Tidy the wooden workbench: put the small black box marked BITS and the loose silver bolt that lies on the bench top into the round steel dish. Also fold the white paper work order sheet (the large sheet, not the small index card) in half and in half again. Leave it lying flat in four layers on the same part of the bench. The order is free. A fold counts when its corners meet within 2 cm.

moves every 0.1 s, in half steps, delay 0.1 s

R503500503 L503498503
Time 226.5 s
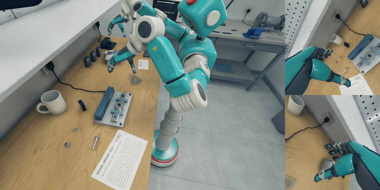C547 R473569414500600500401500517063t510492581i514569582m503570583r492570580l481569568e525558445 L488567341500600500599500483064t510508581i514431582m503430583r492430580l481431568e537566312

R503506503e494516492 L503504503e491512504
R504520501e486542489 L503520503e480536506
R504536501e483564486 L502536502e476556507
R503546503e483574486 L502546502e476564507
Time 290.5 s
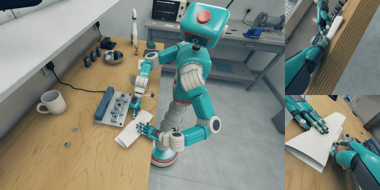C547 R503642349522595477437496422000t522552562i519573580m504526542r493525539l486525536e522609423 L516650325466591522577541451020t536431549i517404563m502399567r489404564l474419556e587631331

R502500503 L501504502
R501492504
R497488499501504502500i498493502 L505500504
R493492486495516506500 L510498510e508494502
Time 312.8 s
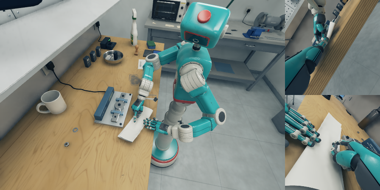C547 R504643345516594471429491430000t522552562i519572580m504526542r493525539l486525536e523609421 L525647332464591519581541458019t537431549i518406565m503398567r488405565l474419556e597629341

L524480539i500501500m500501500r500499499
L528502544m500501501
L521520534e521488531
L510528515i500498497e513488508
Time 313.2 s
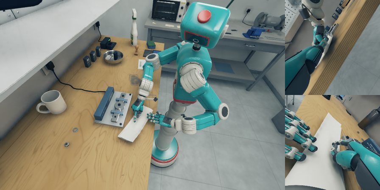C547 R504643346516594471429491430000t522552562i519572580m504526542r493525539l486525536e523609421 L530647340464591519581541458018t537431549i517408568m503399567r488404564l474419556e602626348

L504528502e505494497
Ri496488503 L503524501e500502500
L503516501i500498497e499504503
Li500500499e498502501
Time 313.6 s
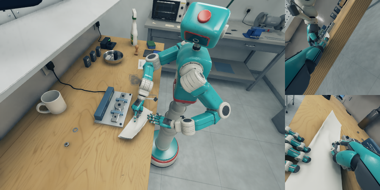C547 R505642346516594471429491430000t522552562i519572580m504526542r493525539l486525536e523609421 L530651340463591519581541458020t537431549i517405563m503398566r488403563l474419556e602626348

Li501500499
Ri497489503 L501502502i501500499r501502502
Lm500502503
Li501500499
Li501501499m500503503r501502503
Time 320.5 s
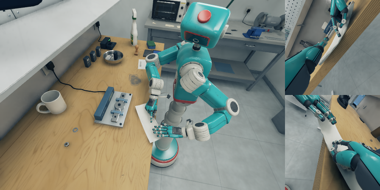C547 R523642347524595479444496417000t522552562i520574579m504526542r493525539l486525536e523611423 L536643320462592510589539478019t537431549i518406564m503400568r488405565l474419556e604620341

Ri497496502 L511498459499538503500r500499499e466508446
L511498459499538503500e461506447
R502502503 L511500459500536500500r500499498e458504446
Ri497496502 L509500460500536500500r500499498
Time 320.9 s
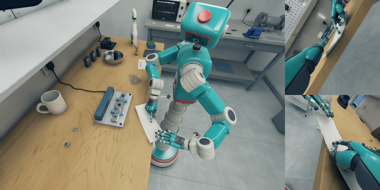C547 R523642347524595479444496417000t522552562i520574580m504526542r493525539l486525536e523611423 L538643311465592520579540454019t537431549i518406564m503399567r488405565l474419556e597621330

L508500458500538500500
Ri497495502 L510500457500538500500r500499499
Ri496495502 L509500460500536500500
L509502463500536500500r500498498e447470451
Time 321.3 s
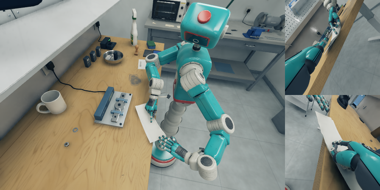C547 R523642347524595479444496417000t522552562i520573580m504526542r493525539l486525536e523611424 L539643302472591529564540435019t537431549i518406564m503399567r488405566l474419556e587618319

L507512468500534500500e445472458
Ri496495501 L506534477500526500500r500499498
L503554491500518500500
Ri496494501 L497562507498512501500
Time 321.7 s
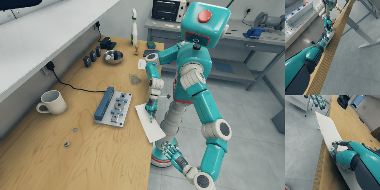C547 R523642347524595479444496417000t522552562i519573580m504526542r493525539l486525536e523611424 L540648296479591535548541422019t537431549i518406564m503399567r488404564l474419556e576615312

L491552523498508501500r500499499e484514501
L485526542r500499499e516510509
Ri496494502 L482498551
L484476545500500500500r500499498
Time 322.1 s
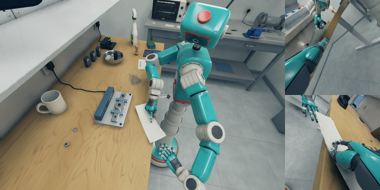C547 R523642347524595479444496417000t522552562i519573579m504526542r493525539l486525536e523611424 L538657300480591536544541420019t537431549i518406564m503399567r488404565l474419556e576617313

Ri496494503 L489462530
L492456517
Ri496493503 L496460508r500499499
L499476503r500499499
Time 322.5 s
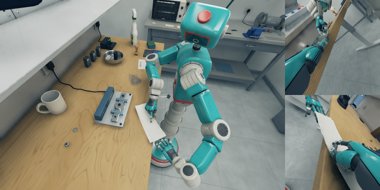C547 R523642347524595479444496417000t522552562i519573580m504526542r493525539l486525536e523611424 L535650307480591535544541420019t537431549i518406564m503399567r488405565l474419556e582616315

hold
Ri496493502 Lr500499498
hold
Ri496493502 L501498502
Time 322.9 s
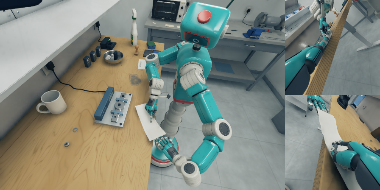C547 R523642347524595479444495417000t522552562i519573580m504526542r493525539l486525536e523611424 L535648306480591536544541420019t537431549i518406564m503399567r488404565l474419556e582616315

L491482504500506500500r500499499
L478460507500512500500r500499499
L471452517500516500500
L471456529500518500500r500499499
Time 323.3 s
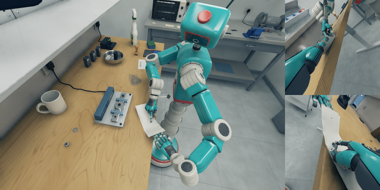C547 R523642347524595479444495417000t522552562i519573580m504526542r493525539l486525536e523611424 L531642308483591537538541417019t537431549i518406564m503399567r488404564l474419556e579614313

R502504503i497493502 L474464537500514500500r500499499
L479472541
L488482532501502502500
hold
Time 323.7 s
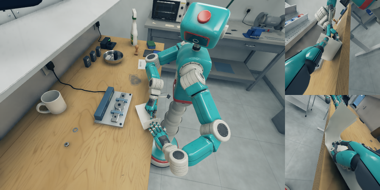C547 R523642347524595479444495417000t522552562i519573580m504526542r493525539l486525536e523611424 L526636315486591538532541415019t537431549i518406564m503399567r488403563l474419556e578614312

Ri496492503
hold
hold
L511512480
R502502503 L519528460
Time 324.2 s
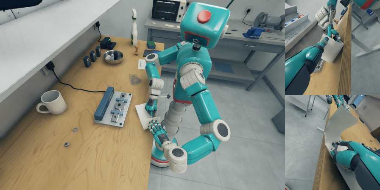C547 R523642347524595479444495417000t522552562i519573580m504526542r493525539l486525536e523611424 L526636315485591538532541415019t537431549i518406564m503399567r488403563l474419556e578614312

R501490504 L523540455
R500478507i497492502 L521542464
R499464513 L514528481
R498458518498496501500i502503499 L507510495
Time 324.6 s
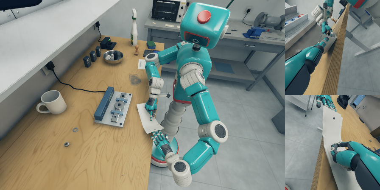C547 R523639348524595480444496417000t522552562i516565583m504526542r493525539l486525536e522609425 L530644306485591539532542415019t537431549i518406564m503399567r488403563l474419556e575614312

R496470519496484505500i503506498
R494486519494472509500i503507498
R492496517492466510500
R491500518490466510500
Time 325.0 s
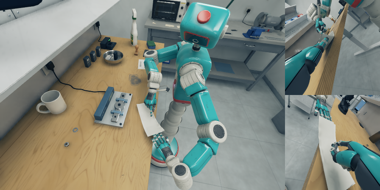C547 R521634351523595480457492410000t522552562i519571581m504526542r493525539l486525536e521607429 L530645306485591538532541415019t537431549i518406564m503399567r488403563l474419556e575614311

R491500518490468510500
R492498520491466511500
R492498520491466511500
R492500520492466510500
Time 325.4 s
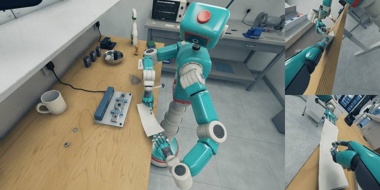C547 R518634355521595479480483403000t522552562i519572580m504526542r493525539l486525536e521608433 L530645306485591538532541415019t537431549i518406564m503399567r488403563l474419556e575614311

R491500518492466510500e501500504
R491500518491468511500e498494504
R496500512493480507500e498494501
R502498506
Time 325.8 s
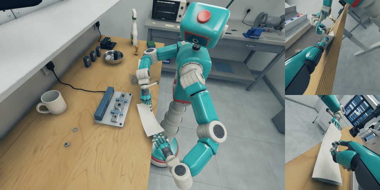C547 R516634358519595477504476403000t522552562i519572580m504526542r493525539l486525536e521607435 L530645306485591538532541415019t537431549i518406564m503399567r488403563l474419556e575614311

hold
hold
hold
Rt503502500i500504498m500499504
Rt509506498i500512494m499503522r500498510l500499504
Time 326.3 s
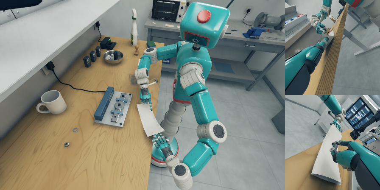C547 R516634358519595477505476403000t522552562i519573580m504526543r493525539l486525536e521607435 L530645306485591538532541415019t537431549i518406564m503399567r488403563l474419556e575614311

Rt513510494i499516490m499530540r499514534l498502520
Rt512513489i498516488m499568527r496549538l492525533
Rt507513487m500572505r495571516l489551522
Ri499507493r496560494l491552504
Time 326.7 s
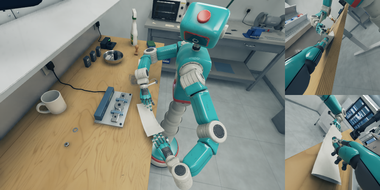C547 R516634358519595477505476403006t537562556i518588571m503568584r491548579l484534564e521607435 L530645306485591538532541415019t537431549i518406564m503399567r488403563l474419556e575614311

Rl492533490
Rt499501500m500505494l498512491
R504502502499498503500r500503497l499505495
R503518501500496510500i501502497r500502498l499504496
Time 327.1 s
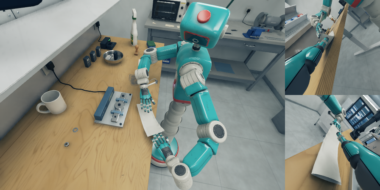C547 R516634358519595477505476403017t537569549i517592568m503600568r488594566l474578559e521607435 L530645306485591538532541415019t537431549i518406564m503399567r488403563l474419556e575614311

R504536499497494517500t499500500
R506544501496494519500m500500501
R506542501498494518500
R504536499t501500500m500500501
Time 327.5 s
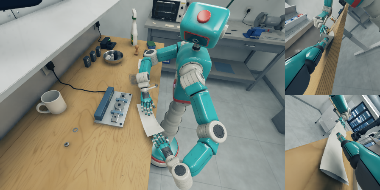C547 R516643358508597476513475404018t536569549i518592567m503601568r488595564l473581556e522611435 L530645306485591538532541415019t537431549i518406564m503399567r488403563l474419556e575614311

R503532501m500500499
R504524502m500500499
R504518502 L502498506500502500500
R502510503i500502497 L495504521500506500500
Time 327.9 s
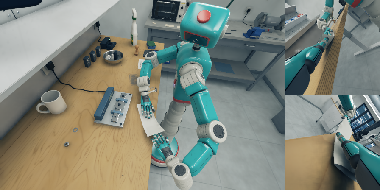C547 R516648358507597476514475404019t537568549i518594565m503601566r488596564l473581556e524614434 L530645306486591539532541415019t537431549i518406564m503399567r488403563l474419556e575614311

Ri500502497m500499501 L486510536498510501500
Rm500499503 L484510545498510501500
Ri500502498 L485504546500506500500
Ri500502497r500499502 L487494548
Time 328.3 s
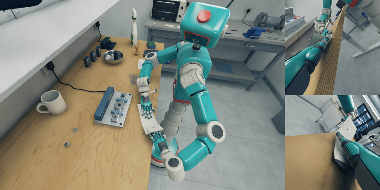C547 R516649358507597476514475404021t537569549i518595563m503603565r489597563l473581556e524615434 L526647314488591539527541413019t537431549i518406564m503399567r488403563l474419556e575617313

Rm500497504 L489488548
Ri500501499r500498503 L491484547
Rm499496505r499498502 L490484543e506498501
L491488537
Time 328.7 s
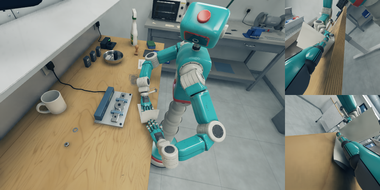C547 R516649358507597475514475404021t537569549i518596562m503603565r488597563l473581556e524615434 L524644324488591539527541413019t537431549i518406564m503399567r488403563l474419556e577618314

Rm500496505 L494492533
Rr500499501 L494494531
Ri500500501m500496504r500499500 L495498528
Rm500495504 L498500518
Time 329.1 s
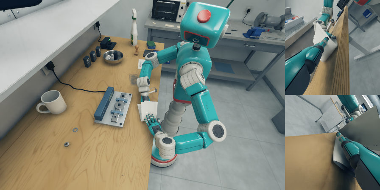C547 R516649358507597475514474404021t537569549i518597562m503603566r488596564l473581556e524615434 L522643330488591539527541413019t537431549i518406564m503399567r488403563l474419556e578618315

Rm500495504
R504502502503500501500i500499502m499496504r499499500 L503498501
Rm499496503r499499499
Rm500496503r499500499
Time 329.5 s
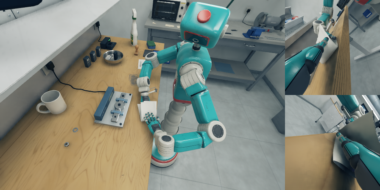C547 R516649358506597475514474404020t537568549i518595563m503602566r488596564l473581556e524615434 L522643330488591539527541413019t537431549i518406564m503399567r488403563l474419556e578618315

R503502501502500503500m500496502r500500498 L504498499
R498504501502498513500m500497501r500501497 L513498487
R497504502499494520500m500497501r500502495 L522500473
R498504501500496514500i499499500r500501499 L529506468
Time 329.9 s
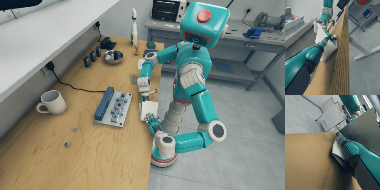C547 R515649358499597474518475405021t537568549i518596563m502602565r488596562l473581556e524614434 L524643327488591539527541413020t537431549i517405564m503399567r488403563l474419556e579618315

R501502502m501497503 L530514473
Rr500498504 L527520479
R501502502501500502500m501497504 L524524486
Ri499498501 L519526496
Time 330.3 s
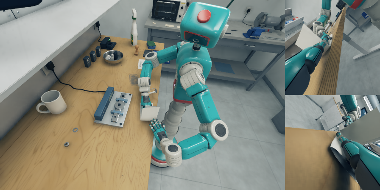C547 R515649358497596474519475405021t537568549i518596562m502602565r488596564l473581556e524614435 L529647322488591539527541413019t537431549i517406564m502399567r488403563l474419556e581619316

Ri499498501m502496505 L511524505
R504500502i499497501 L502514511
Rm502496506 L498504516
Ri499498500m502495506 L498500518
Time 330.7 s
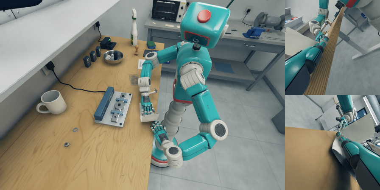C547 R515649358497596473519474405020t537569549i518595562m502602565r488596564l473581556e524614435 L530651324488591539526541413019t537431549i517406564m503399567r488403563l474419556e581620317

Ri499498501m502495507 L498498516
Rm502495506 L500498510
Ri500499502
Ri501499502m502494506
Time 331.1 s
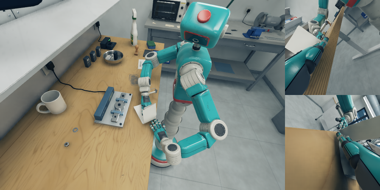C547 R515649358497596473519474405020t537568549i516594562m503603566r488596564l473581556e524614435 L529651326488591539526541413020t537431549i517405564m504399567r488403563l474419556e582620318

Ri501498503m502494507
Lm498500500
Ri502498503m502493507
Ri502497504m502495506
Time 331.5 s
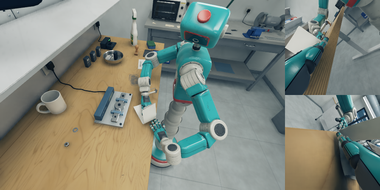C547 R515649358497596473518474405020t537568549i516594563m503602566r488596564l473581556e524614435 L529651326488591539526541413020t537431549i517406564m504399567r488403563l474419556e582620318

hold
Ri502498504m502493506 Lm497500500
Ri502498503m502495505
hold
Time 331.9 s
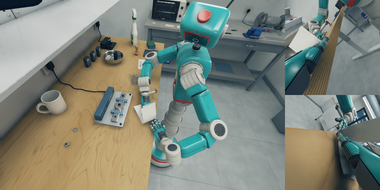C547 R515649358497596473518474405020t537568549i517595564m503602566r488596564l473581556e524614435 L529651326488591539526541413020t537431549i517406564m503399567r488403563l474419556e582620318

Rm502493506
hold
Lm497500501
Rm502493507
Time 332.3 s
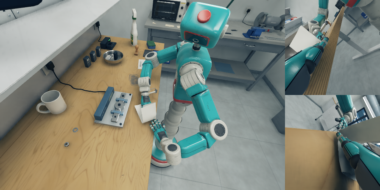C547 R515649358497596473518474405020t537568549i518595563m503601566r488596564l473581556e524614435 L529651326488591539526541413020t537431549i517406564m503398567r488403563l474419556e582620318

Rm502493508
Lm498501501
Ri502497503 Lm498500500
hold
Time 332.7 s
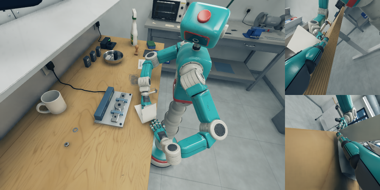C547 R515649358497596473518474405020t537568549i518595564m503602567r488596564l473581556e524614435 L529651326488591539526541413020t537431549i517406564m503399567r488403563l474419556e582620318

Lm498501500
Lm498500499
Lm499500500
Ri501497503 Lm499500500
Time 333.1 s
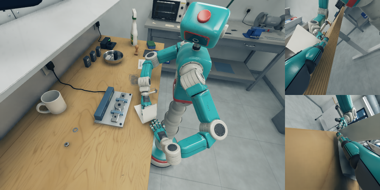C547 R515649358497596473518474405020t537568549i518595564m503602567r488596564l473581556e524614435 L529651326488591539526541413020t537431549i517406564m502399567r488403563l474419556e582620318

hold
Rm501492507
hold
Ri501497504
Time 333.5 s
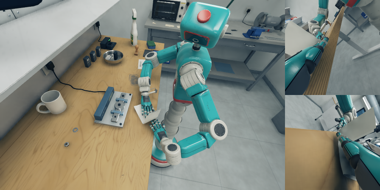C547 R515649358497596473518474405020t537568549i518595564m503601567r488596564l473581556e524614435 L529651326488591539526541413019t537431549i517406564m502399568r488403563l474419556e582620318

R502504503m501492508
Lm500499500
Ri501497503
Lm501500500
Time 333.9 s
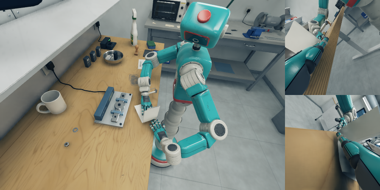C547 R515649358497596473519474405020t537568549i518595564m503602567r488596564l473581556e524614435 L529651326488591539527541413020t537431549i517406564m502399568r488403563l474419556e582620318

hold
Lm501500499
hold
Lm501499499
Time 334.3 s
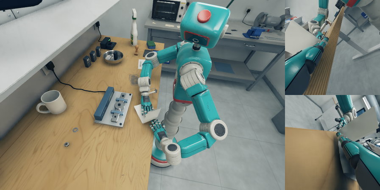C547 R515649358497596473519474405020t537568549i518595564m503602567r488596564l473581556e524614435 L529651326488591539527541413019t537431549i517406564m502399568r488403563l474419556e582620318

hold
hold
Ri501496504m501491509
hold
